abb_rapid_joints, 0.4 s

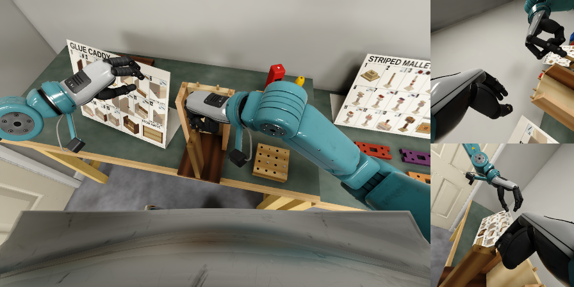R joints 33 21 -53 131 30 -70 22, 346 52 1101, 13 33 -94, 56 75 34, 0, tips 21 44 80, 18 45 124, 6 44 74. L joints 65 81 -90 128 -87 -14 143, 436 194 1152, 64 -42 -65, -33 62 -72, 21, tips 15 -29 124, 21 -65 126, 4 -65 126. Torso joints 441. Base. Head 0 62. Camera 95 0 1479, 47 0 -88, 0 -100 0
T_ROB_R: MoveAbsJ [33.3,20.9,-52.5,131.0,30.5,-70.1,21.8], vmax, fine, tool0;
T_ROB_R: g_MoveTo 0.0;
T_ROB_R: Set_thumb [21.2,44.0,80.2];
T_ROB_R: Set_index [17.6,45.5,123.6];
T_ROB_R: Set_middle [5.9,43.8,74.5];
T_ROB_L: MoveAbsJ [64.5,80.9,-89.7,128.1,-87.5,-14.4,142.6], vmax, fine, tool0;
T_ROB_L: g_MoveTo 20.7;
T_ROB_L: Set_thumb [14.9,-29.0,124.4];
T_ROB_L: Set_index [21.0,-64.6,125.6];
T_ROB_L: Set_middle [4.1,-64.9,125.7];
Set_torso [441.2];
Set_base [0.0,0.0,0.0];
Set_head [0.0,62.1];

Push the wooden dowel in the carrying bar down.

T_ROB_R: MoveAbsJ [31.6,21.7,-53.3,129.5,29.6,-67.7,20.8], vmax, fine, tool0;
T_ROB_R: Set_thumb [21.3,44.6,79.9];
T_ROB_R: Set_index [16.5,48.9,124.8];
T_ROB_R: Set_middle [5.9,43.8,74.3];
T_ROB_L: MoveAbsJ [64.6,80.8,-89.7,127.9,-87.7,-14.3,143.0], vmax, fine, tool0;
T_ROB_L: g_MoveTo 20.9;
T_ROB_L: Set_thumb [14.7,-28.8,124.4];
T_ROB_L: Set_index [20.9,-64.7,125.8];
T_ROB_L: Set_middle [4.2,-64.8,125.8];
Set_base [0.0,-0.1,0.0];
